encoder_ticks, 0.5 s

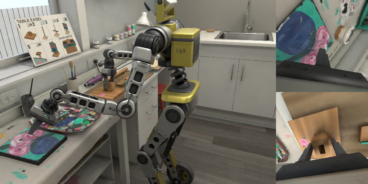R joints 47 17 -58 90 -127 95 59, 436 -25 60, 0 17 -99, -2 -98 -17, 60. L joints 8 26 31 92 10 -71 -78, 447 592 85, 51 44 -74, 56 48 67, 0. Torso joints 412. Base. Camera -344 1146 617, 40 -82 -40, -91 -42 -4
2580,2236,1386,3077,605,3124,2721,60,2140,2347,2400,3095,2167,1244,1159,0,412,0,0,2048

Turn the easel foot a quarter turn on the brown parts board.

2590,2237,1388,3084,615,3136,2716,30,2139,2347,2400,3096,2167,1244,1159,0,412,0,0,2048
